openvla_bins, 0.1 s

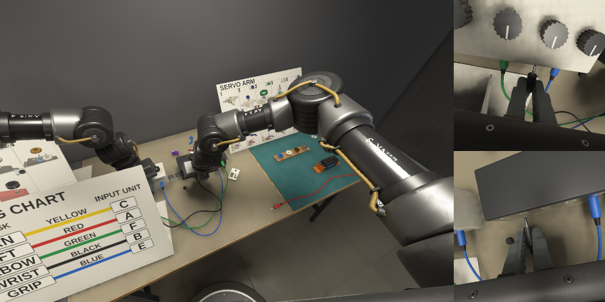R -115 88 686, -29 38 88, 90 -19 38, 10. L -265 139 639, 20 71 68, 90 -40 16, 10. Base. Camera 628, 0 -67 -74

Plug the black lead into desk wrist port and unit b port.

128 131 131 128 128 128 0 128 131 131 128 128 128 0 128 128 128
